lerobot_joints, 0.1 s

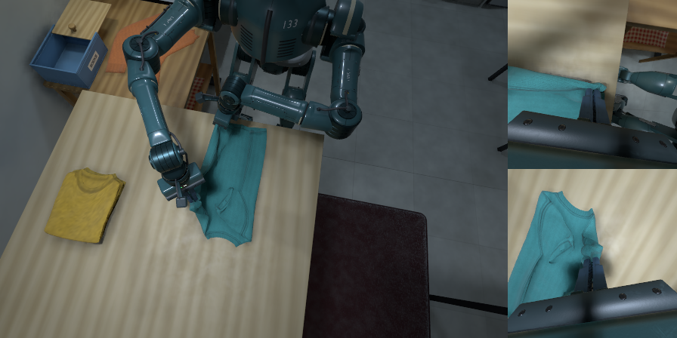R joints 99 15 -100 53 -77 74 -9, 639 -81 102, 18 19 -97, 72 -69 0, 4. L joints 92 10 -91 105 -89 75 3, 354 -86 67, -1 -24 -97, -100 3 0, 2. Torso joints 259. Base. Camera 774 118 884, -33 -6 -94, -28 96 4
{"right_j1.pos": 98.5, "right_j2.pos": 14.7, "right_j3.pos": -100.0, "right_j4.pos": 53.3, "right_j5.pos": -76.6, "right_j6.pos": 73.7, "right_j7.pos": -8.9, "right_grip.pos": 4, "left_j1.pos": 91.5, "left_j2.pos": 10.3, "left_j3.pos": -90.7, "left_j4.pos": 104.7, "left_j5.pos": -89.4, "left_j6.pos": 75.3, "left_j7.pos": 2.9, "left_grip.pos": 2, "t1.pos": 259.5, "forward.pos": 0.0, "left.pos": 0.0, "turn_left.pos": 0.0}

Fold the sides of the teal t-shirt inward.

{"right_j1.pos": 98.5, "right_j2.pos": 14.8, "right_j3.pos": -100.0, "right_j4.pos": 53.8, "right_j5.pos": -76.6, "right_j6.pos": 73.6, "right_j7.pos": -8.9, "right_grip.pos": 0, "left_j1.pos": 91.3, "left_j2.pos": 7.9, "left_j3.pos": -91.1, "left_j4.pos": 103.6, "left_j5.pos": -90.6, "left_j6.pos": 74.7, "left_j7.pos": 7.0, "left_grip.pos": 3, "t1.pos": 259.5, "forward.pos": 0.0, "left.pos": 0.0, "turn_left.pos": 0.0}
